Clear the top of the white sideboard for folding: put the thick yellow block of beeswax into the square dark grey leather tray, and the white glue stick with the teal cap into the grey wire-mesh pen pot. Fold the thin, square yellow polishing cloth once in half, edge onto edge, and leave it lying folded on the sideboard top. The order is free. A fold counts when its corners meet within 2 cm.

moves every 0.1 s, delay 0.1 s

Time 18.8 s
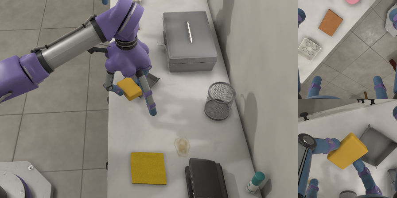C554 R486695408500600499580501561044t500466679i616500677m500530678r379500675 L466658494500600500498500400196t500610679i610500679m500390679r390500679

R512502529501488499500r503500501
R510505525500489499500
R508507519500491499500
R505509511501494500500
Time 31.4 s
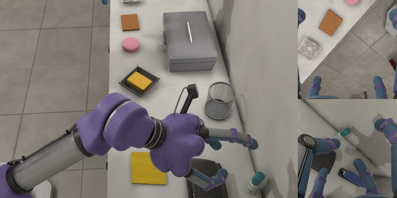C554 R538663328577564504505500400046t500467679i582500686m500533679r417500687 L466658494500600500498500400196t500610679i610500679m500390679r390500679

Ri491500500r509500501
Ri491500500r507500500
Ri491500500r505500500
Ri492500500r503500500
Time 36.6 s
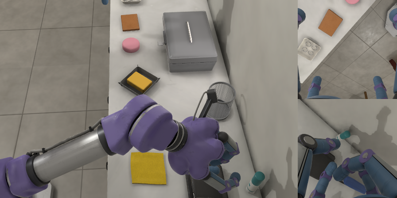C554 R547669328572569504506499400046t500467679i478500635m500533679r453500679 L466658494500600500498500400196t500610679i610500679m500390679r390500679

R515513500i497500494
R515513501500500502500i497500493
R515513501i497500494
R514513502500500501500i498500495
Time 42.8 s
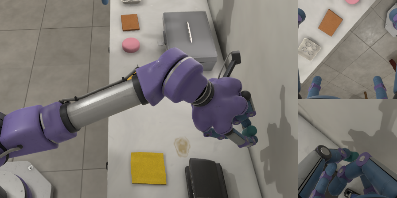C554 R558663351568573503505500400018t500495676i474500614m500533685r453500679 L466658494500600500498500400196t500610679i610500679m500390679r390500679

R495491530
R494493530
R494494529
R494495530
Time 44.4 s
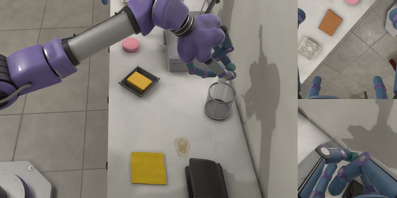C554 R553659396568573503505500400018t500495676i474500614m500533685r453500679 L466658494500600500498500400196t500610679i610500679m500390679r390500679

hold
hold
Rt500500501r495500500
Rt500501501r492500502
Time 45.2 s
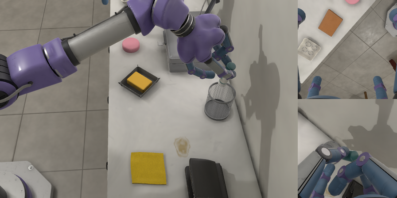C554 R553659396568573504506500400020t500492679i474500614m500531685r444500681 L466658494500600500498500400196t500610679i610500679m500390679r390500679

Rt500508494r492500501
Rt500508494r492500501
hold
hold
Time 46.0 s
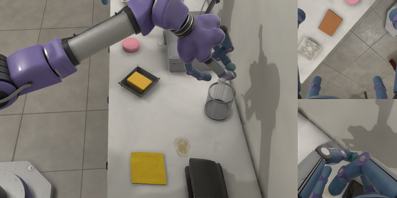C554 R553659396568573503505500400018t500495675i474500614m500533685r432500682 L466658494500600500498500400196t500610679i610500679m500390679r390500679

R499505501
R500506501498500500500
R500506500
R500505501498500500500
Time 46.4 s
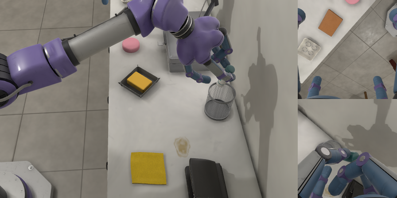C554 R553662396568573501506497400018t500495675i474500614m500533685r432500682 L466658494500600500498500400196t500610679i610500679m500390679r390500679

R500505501
R500505501498500500500
R499506500
R499506501499500499500
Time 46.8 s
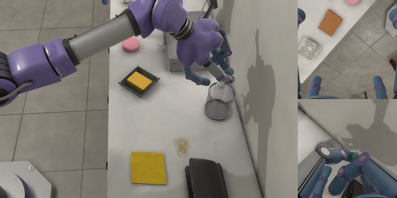C554 R553664396568573499506494400018t500495675i474500614m500533685r432500682 L466658494500600500498500400196t500610679i610500679m500390679r390500679

R500506501499500499500
R500505501499500500500
R500505500499500500500
R500506500
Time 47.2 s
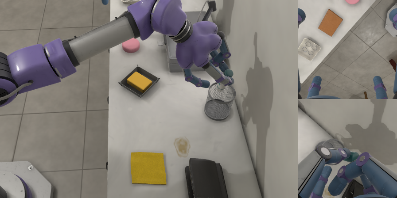C554 R553666397569573498505493400018t500495675i474500614m500533685r432500682 L466658494500600500498500400196t500610679i610500679m500390679r390500679

R501506501
R501505501
R501505501
R500506500
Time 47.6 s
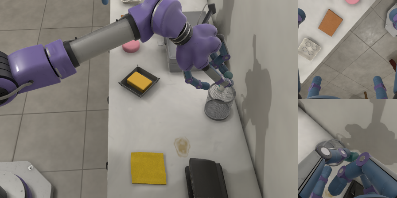C554 R553669397569573498505492400018t500495675i474500614m500533685r432500682 L466658494500600500498500400196t500610679i610500679m500390679r390500679

R500505500
R500505500
R500506501
R500506501
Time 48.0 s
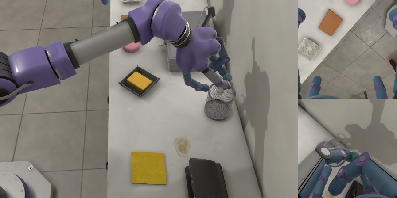C554 R553671397569573498505492400018t500495675i474500614m500533685r432500682 L466658494500600500498500400196t500610679i610500679m500390679r390500679

R500506500
R500506500
R500506500
R500506501
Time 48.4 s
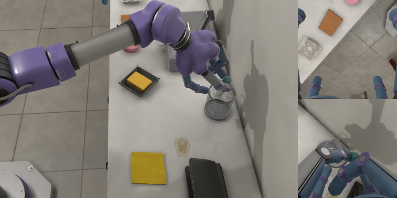C554 R553674397569573498505492400018t500495675i474500614m500533685r432500682 L466658494500600500498500400196t500610679i610500679m500390679r390500679

R500506500
R500506500
R500506500
R500506501
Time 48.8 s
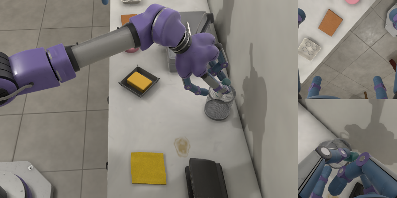C554 R553677397569573498505492400018t500495675i474500614m500533685r432500682 L466658494500600500498500400196t500610679i610500679m500390679r390500679

R500506501
R500506501
R501506500
R501505500
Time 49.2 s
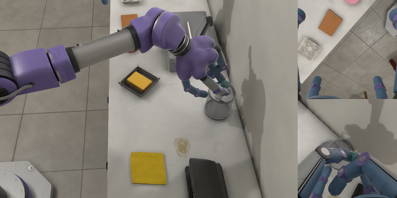C554 R553679398569573498505492400018t500495675i474500614m500533685r432500682 L466658494500600500498500400196t500610679i610500679m500390679r390500679

R500505500
R500505500
R500506500
R500505500
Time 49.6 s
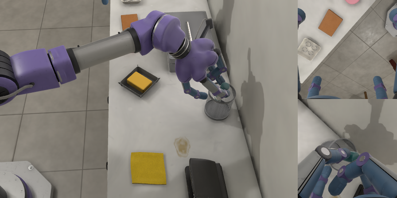C554 R553681398569573498505492400018t500495675i474500614m500533685r432500682 L466658494500600500498500400196t500610679i610500679m500390679r390500679

R500506500
R500506500
R500505499
R500505500
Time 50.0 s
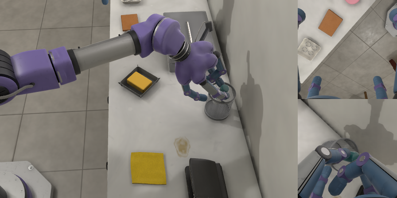C554 R553684398569573498505492400018t500495675i474500614m500533685r432500682 L466658494500600500498500400196t500610679i610500679m500390679r390500679

R500506500
R500505501
hold
R500501500
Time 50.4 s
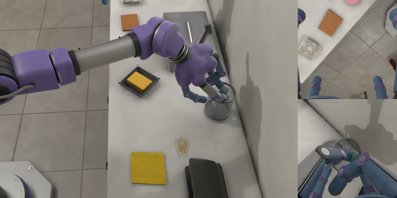C554 R553686398569573498505492400018t500495675i474500614m500533685r432500682 L466658494500600500498500400196t500610679i610500679m500390679r390500679

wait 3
Rt500496500m500504500r494500499
Rm500503500r492500500
Rt500496500m500503500
Rt500495501m500503500r493500500
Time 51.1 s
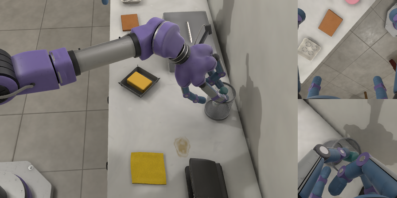C554 R553686398569573498505492400023t500492675i474500614m500535685r428500682 L466658494500600500498500400196t500610679i610500679m500390679r390500679

Rm500503500r494500499
Rt500498501m500503500r495500499
Rm500503499r495500499
Rr495500499
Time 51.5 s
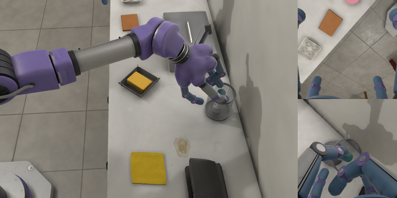C554 R553686398569573498505492400030t500488676i474500614m500537685r420500681 L466658494500600500498500400196t500610679i610500679m500390679r390500679

Rm500502500r495500499
Rm500503501r495500499
Rm500502501r495500499
Rm500502501r495500499
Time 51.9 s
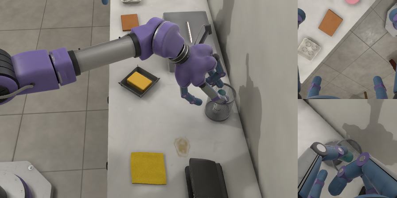C554 R553686398569573498505492400032t500488677i474500614m500539684r415500680 L466658494500600500498500400196t500610679i610500679m500390679r390500679

hold
R500498500m500501500
R499493500
R499487500m500501499
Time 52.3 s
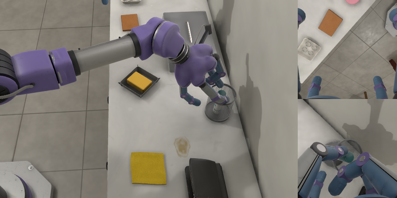C554 R553686398569573498505492400033t500488677i474500614m500541685r411500679 L466658494500600500498500400196t500610679i610500679m500390679r390500679

R498481499t500497501m500503499
R495476497501500501500t500496502
R489474493502499502500t500496502m500503500
R483476490502498503500m500503499
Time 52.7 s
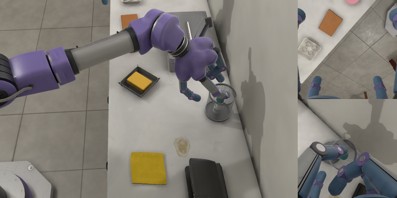C554 R552678397568573499506493400037t500486677i474500614m500543684r410500679 L466658494500600500498500400196t500610679i610500679m500390679r390500679

R478481488502496503500t500498501m500503500
R475486487500495504500m500503499
R474491484497493505500m500503499
R475494483494492506500m500503499
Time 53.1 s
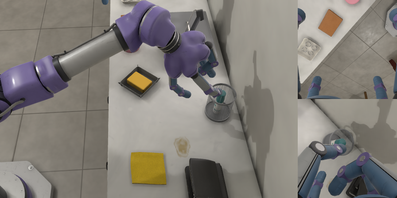C554 R543670393565576504511496401043t500483679i474500614m500546683r410500679 L466658494500600500498500400196t500610679i610500679m500390679r390500679

R476497482492490506500m500503499
R478498484491490506500
R482499486492491505500m500501499
R487499489493493504500m500499499
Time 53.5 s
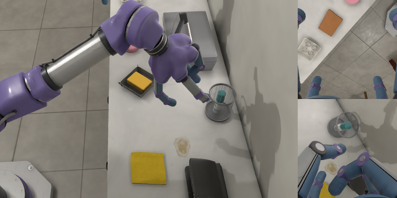C554 R532668386559581505526487404046t500483679i474500614m500549682r410500679 L466658494500600500498500400196t500610679i610500679m500390679r390500679

R492500491495496504500
R495501494497498503500m500498499
Rm500498499
Rm500498499
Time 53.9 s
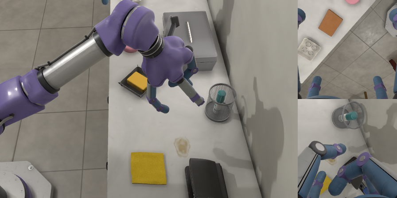C554 R528667382555584503533481408045t500483679i474500614m500548681r410500679 L466658494500600500498500400196t500610679i610500679m500390679r390500679

Rm500498499
Rm500498499
R498500499499499500500t500494500i535500552m500486499r449500483
R495500497498497501500i611500572m500485499r444500478
R491500495497495503500i669500534m500486499
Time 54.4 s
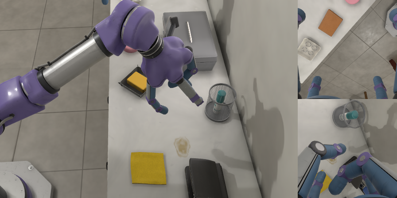C554 R527668382554584503534481408042t500482679i477500624m500544680r400500679 L466658494500600500498500400196t500610679i610500679m500390679r390500679

R488500492496493505500m500486499
R486502490494491506500t500503499m500497498r495500496
R484503488494490506500t500501500m500497500
R483504487493489507500t500502499m500497499
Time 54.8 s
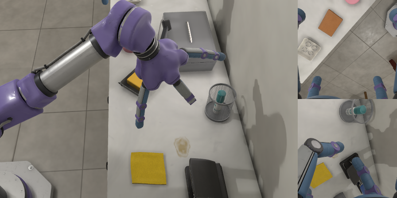C554 R522668379549587503544478413030t500477679i639500663m500527679r355500658 L466658494500600500498500400196t500610679i610500679m500390679r390500679

R484505486493488507500t500505497i498500502m500490496r505500504
R485505486494488507500t500498500i501500499m500496500r499500500
R486506486494488507500t500501499i499500500m500497499r501500501
R488508486494488507500t500496502i502500498m500502503r497500498
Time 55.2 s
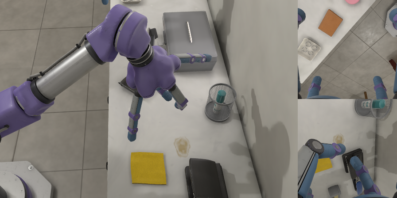C554 R515670373541591502561475425020t500481677i644500659m500521676r357500660 L466658494500600500498500400196t500610679i610500679m500390679r390500679

R489509486495488507500t500502499i502500498m500499499r499500500
R490508486495488507500t500506497i501500499m500492496r506500505
R491508486495487507500t500498501i505500496m500500501r501500500
R493509487496487507500t500496502r497500497
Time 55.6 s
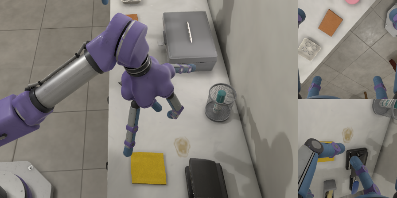C554 R509673367532595501576475439019t500481677i641500662m500520677r356500659 L466658494500600500498500400196t500610679i610500679m500390679r390500679

R495510487497487507500i505500496r492500493
R496509487497487507500i504500496r492500493
R496509487497487507500i502500498r496500496
R497510487497487507500r499500499
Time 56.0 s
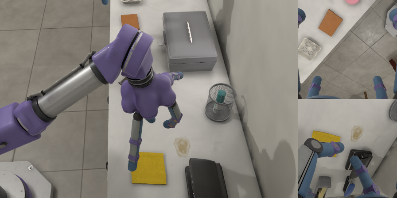C554 R506677362522598501588481457025t500477679i645500659m500522679r355500658 L466658494500600500498500400196t500610679i610500679m500390679r390500679

R498512487497487506500
R499513487498487506500
R499512487498487506500
R499513486498487506500
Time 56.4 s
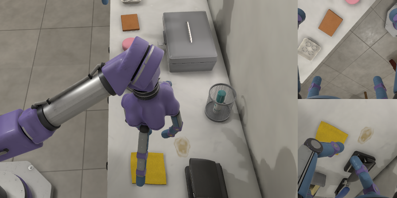C554 R505682356513599501596488476025t500477679i646500657m500522679r354500657 L466658494500600500498500400196t500610679i610500679m500390679r390500679

R499517484498487506500
R500522484499488506500
R502526486499489504500
R504527489499492503500
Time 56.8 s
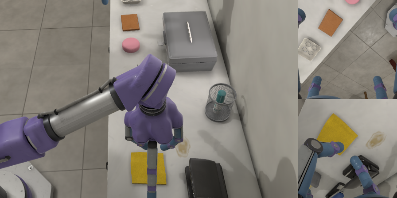C554 R504690350503600500600497495025t500477679i646500657m500522679r354500657 L466658494500600500498500400196t500610679i610500679m500390679r390500679

R506525492500495502500
R507519496500497500500
R504513498
R502507500500499499500
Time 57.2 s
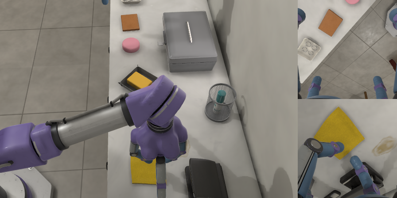C554 R506700346500600500600500505025t500477679i646500657m500522679r354500657 L466658494500600500498500400196t500610679i610500679m500390679r390500679

R500504500
R500501501500500500500
hold
hold
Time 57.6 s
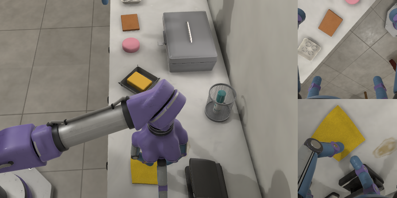C554 R507702346500600500600500506025t500477679i646500657m500522679r354500657 L466658494500600500498500400196t500610679i610500679m500390679r390500679

R500501499
R501503499
R501505500
R502506500
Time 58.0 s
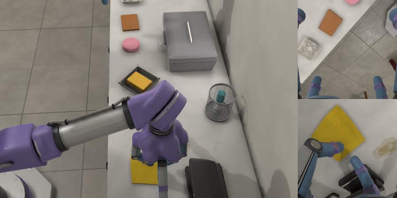C554 R507703346500600500600500505025t500477679i646500657m500522679r354500657 L466658494500600500498500400196t500610679i610500679m500390679r390500679

R502506499
R502506500
R502506500
R501506501
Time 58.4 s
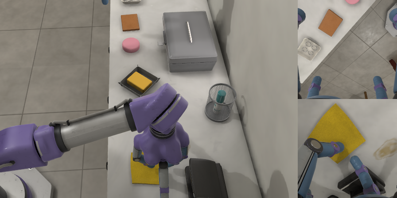C554 R508706346500600500600500506025t500477679i646500657m500522679r354500657 L466658494500600500498500400196t500610679i610500679m500390679r390500679

R501505501
R500504501
R500503500
R500503500
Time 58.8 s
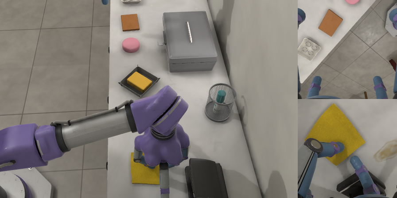C554 R508708346500600500600500505025t500477679i646500657m500522679r354500657 L466658494500600500498500400196t500610679i610500679m500390679r390500679

R500502500
R500502500
hold
R500502499
